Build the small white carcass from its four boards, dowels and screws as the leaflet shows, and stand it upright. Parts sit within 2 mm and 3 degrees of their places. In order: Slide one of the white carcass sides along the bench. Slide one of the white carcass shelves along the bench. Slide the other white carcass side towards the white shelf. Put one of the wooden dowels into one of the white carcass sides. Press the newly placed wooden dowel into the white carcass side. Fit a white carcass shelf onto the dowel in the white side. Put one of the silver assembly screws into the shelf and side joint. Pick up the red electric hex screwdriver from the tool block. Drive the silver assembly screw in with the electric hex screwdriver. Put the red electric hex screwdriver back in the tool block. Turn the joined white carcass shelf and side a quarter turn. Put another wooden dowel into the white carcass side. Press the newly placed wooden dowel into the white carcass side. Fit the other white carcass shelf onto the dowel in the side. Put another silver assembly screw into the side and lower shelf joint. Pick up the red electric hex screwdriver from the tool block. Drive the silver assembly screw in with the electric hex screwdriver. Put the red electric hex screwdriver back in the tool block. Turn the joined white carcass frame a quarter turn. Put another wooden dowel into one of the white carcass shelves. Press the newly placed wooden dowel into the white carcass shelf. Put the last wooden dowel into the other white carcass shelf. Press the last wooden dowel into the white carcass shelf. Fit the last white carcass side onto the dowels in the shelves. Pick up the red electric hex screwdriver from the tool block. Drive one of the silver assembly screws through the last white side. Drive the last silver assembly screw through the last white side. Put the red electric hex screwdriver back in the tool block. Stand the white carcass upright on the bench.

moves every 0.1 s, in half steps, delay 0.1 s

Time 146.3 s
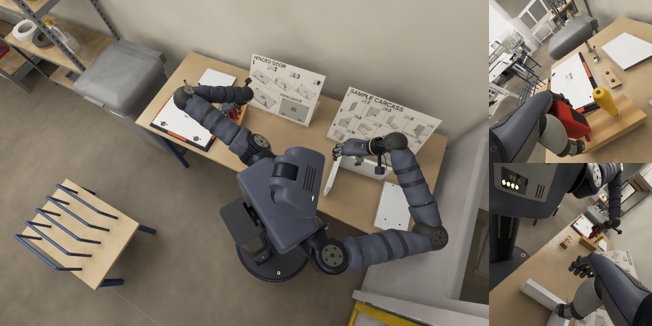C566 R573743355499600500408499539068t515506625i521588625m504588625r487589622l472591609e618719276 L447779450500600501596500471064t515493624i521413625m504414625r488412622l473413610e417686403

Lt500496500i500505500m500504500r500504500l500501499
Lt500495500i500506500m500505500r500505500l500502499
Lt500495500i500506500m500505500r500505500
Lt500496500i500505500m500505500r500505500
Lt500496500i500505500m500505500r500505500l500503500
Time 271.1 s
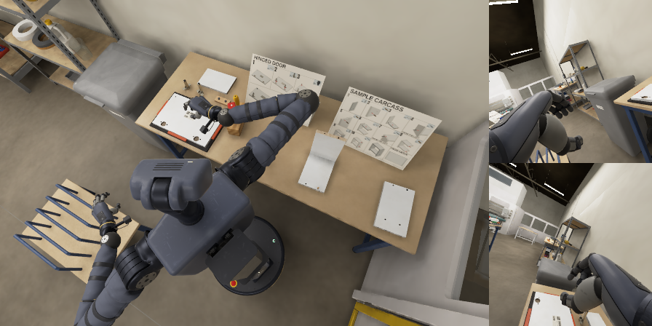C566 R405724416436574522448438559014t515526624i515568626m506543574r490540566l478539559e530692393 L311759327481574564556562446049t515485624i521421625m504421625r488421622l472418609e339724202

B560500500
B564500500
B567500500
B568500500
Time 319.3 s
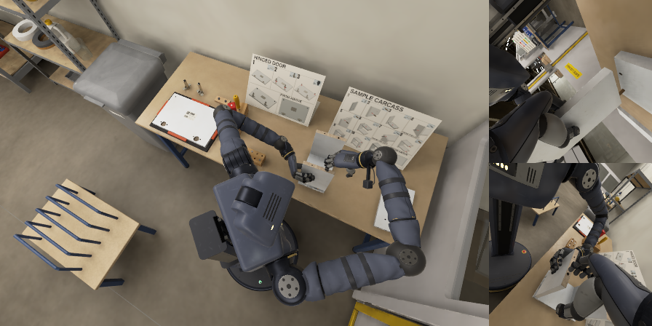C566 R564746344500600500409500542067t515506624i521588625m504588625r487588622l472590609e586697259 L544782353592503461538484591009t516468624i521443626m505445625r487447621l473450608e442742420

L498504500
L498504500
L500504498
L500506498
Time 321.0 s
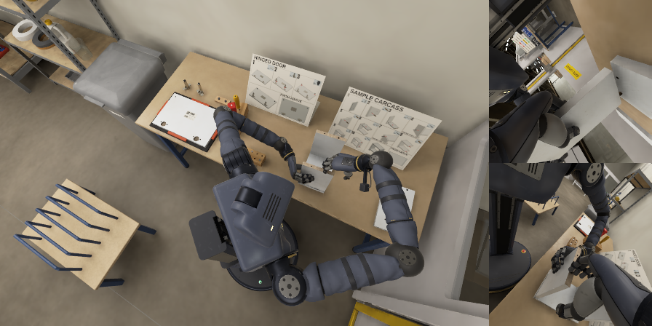C566 R563753344499600501410499543067t515506624i521588625m504587624r487588622l472590609e587701258 L543784353592502461539484591009t516468624i521443626m505445625r487447621l473450608e442744420

R502528498 L500506500
R502532498m500502501 L500506500
R502536498i500501500m500502502 L500506500
R502538498 L500506500
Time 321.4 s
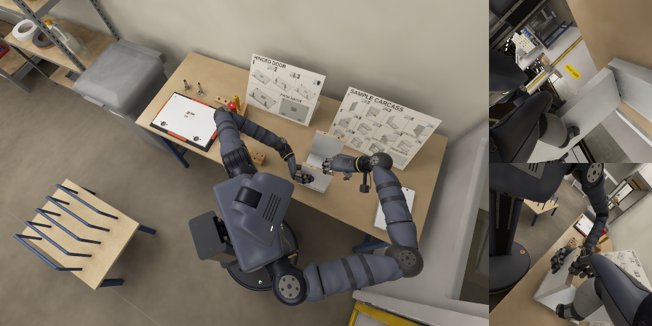C566 R563754344498600502410497542067t515505624i521588625m504587624r487588622l472590609e587703258 L543786353592502461539484591009t516469624i521443626m505445625r487447621l473451608e443745419

R502540500495500495500 L500506502
R502544500m499503502 L500508502
Ri500501501m499503503 L502508502
R504538499 L502508502
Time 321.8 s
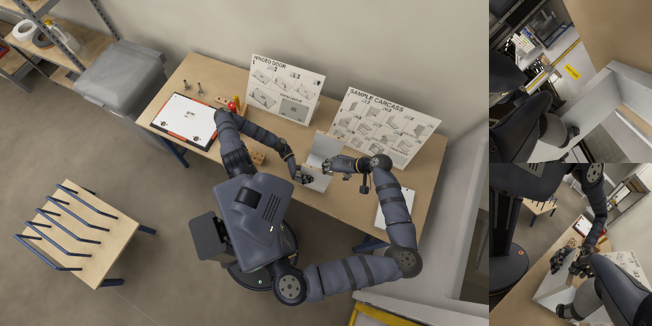C566 R563756344496600503410495543067t515505624i521587625m504587624r487588622l472590609e588704258 L543787353592502461538484591009t515469624i521443626m505445625r487447621l473451608e443745419

L500506502500500500500
Rm500504503 L500506502
hold
Ri501502500
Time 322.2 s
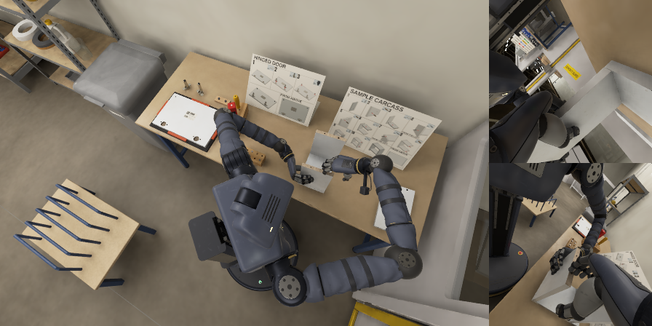C566 R563756344496600504410495543067t515505624i521588625m504587625r487588622l472590609e588705257 L543787353592501461538484591009t515469624i521443626m505445625r487447621l473451608e443746419

hold
R502542500m499504503
R502544500m499505503
R502546500
Ri500502501
Rm499505504 Lt502454474i497530483m500509496r501504499l502501499
hold
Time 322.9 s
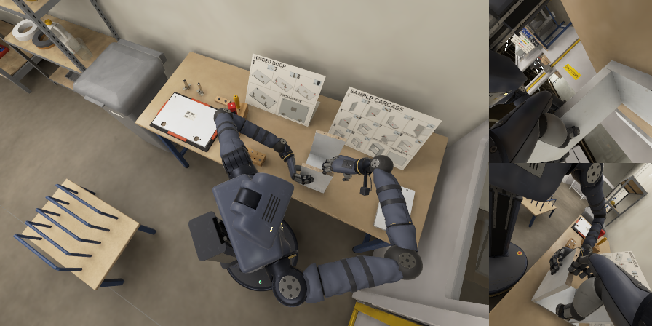C566 R563756344495600504410494543067t515505624i521588625m504587625r487588622l472590609e588705257 L543787353592501461538484591009t515469624i521443626m505445625r487448621l473451608e443746419

hold
R502548502m499506503 L502510502
R502550502i500503500 L502512502
R502552502
R502552502m499507503
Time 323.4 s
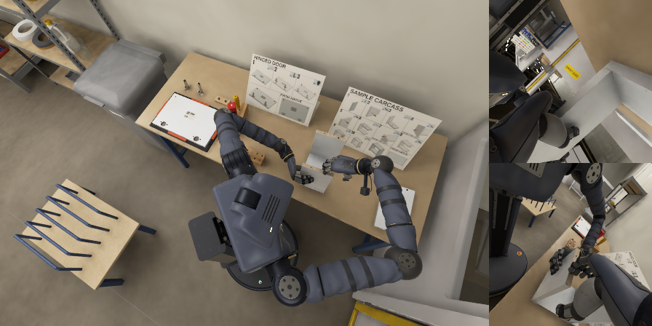C566 R563756344495600505410493543067t515505624i521587626m504587625r487588622l472590609e588705257 L543787353592501461538484591009t515469624i521444626m504445625r488448622l474450607e443746419

hold
R502552502m499508503
Ri500504499 Lt503453474r501505498
Ll500501500
Rm499508504
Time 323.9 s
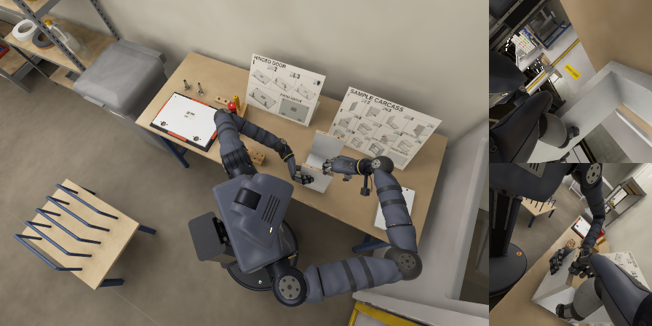C566 R563756344495600505410493543067t515505624i521588625m504588624r487588622l472590609e588706257 L543787353592501461538484591009t515469624i521444626m504445625r488448622l474450607e443746419

R502540502
R502528502
R502512502i501501501m499509505
R502494500i500498501
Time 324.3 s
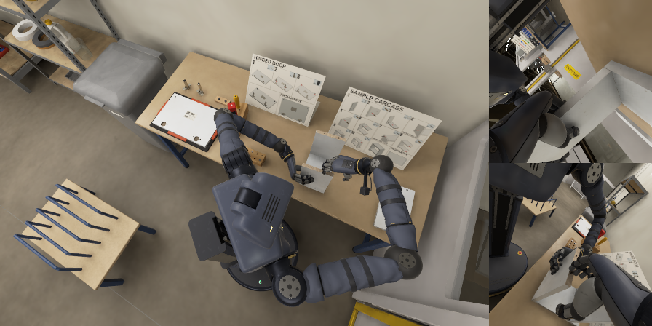C566 R563756344496600504410495543069t515505624i521591625m504587625r487588622l472590609e588705257 L543787353592501461538484591009t514469624i521444626m504445625r488448622l473450608e443746419

R498468498i500497500
R494444489m499505500
R483446457i500499500m501495497
R469468426m501493497
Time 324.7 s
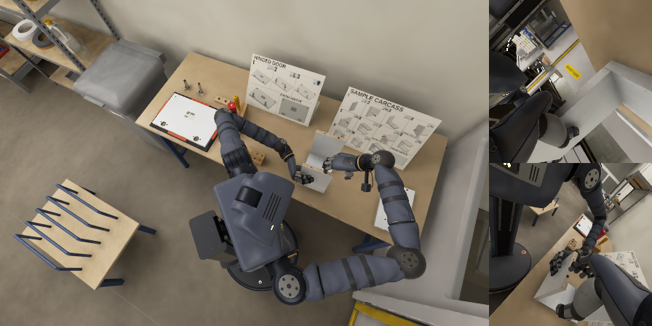C566 R562747341500600501409499542072t515505624i521588625m503596629r487588622l472590609e587699257 L543787353592501461539484591009t514469624i521443626m504445625r488448622l473450608e443746419

R464484412m501494497 L502502498503500505500
R464490412 L507494497505500507500
R468494423 L514488493506500511500
R473496437 L523484489509500516500
